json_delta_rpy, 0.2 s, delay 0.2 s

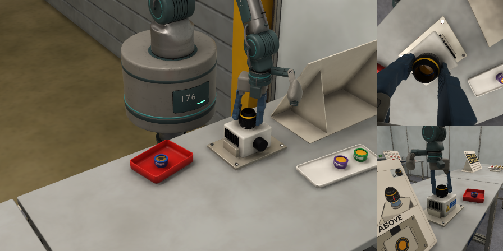R 503 29 109, 0 0 -100, 77 64 0, 55. Base. Camera 1738 -910 1082, -73 42 -54, 50 86 -1

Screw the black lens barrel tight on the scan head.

{"arm": {"position": {"x": 1.9, "y": -3.2, "z": -0.1}, "rotation": {"roll": 0.0, "pitch": 0.0, "yaw": -8.1}, "grip": 0.50}}
